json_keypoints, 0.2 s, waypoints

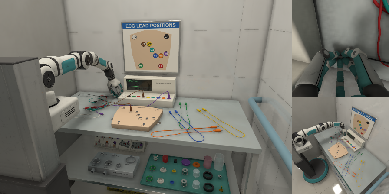R 858 -15 18, 21 -19 -96, 75 66 3, 12, tips 0 -18 147, 18 -6 146, 7 12 148, -7 8 147, -20 -6 147. Base. Camera -584 -601 570, 91 22 -35, 23 -97 -3
{"arm": {"points": [832.6, 8.1, 133.5, 845.8, -25.6, 18.0, 869.6, -4.3, 18.9], "thumb": [0.0, -17.9, 147.1], "index": [17.7, -6.3, 145.9], "middle": [7.3, 11.5, 148.1], "ring": [-6.5, 8.1, 147.4], "little": [-19.8, -5.9, 147.2]}, "base": [0.0, 0.0, 0.000]}

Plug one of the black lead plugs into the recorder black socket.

{"arm": {"points": [832.2, 7.7, 131.5, 849.6, -22.1, 16.2, 864.6, -8.8, 16.7], "thumb": [0.0, -17.3, 146.9], "index": [19.3, -6.6, 146.7], "middle": [6.7, 9.1, 146.0], "ring": [-1.5, 2.1, 148.4], "little": [-18.4, -6.0, 147.1]}, "base": [0.0, -0.3, 0.000]}
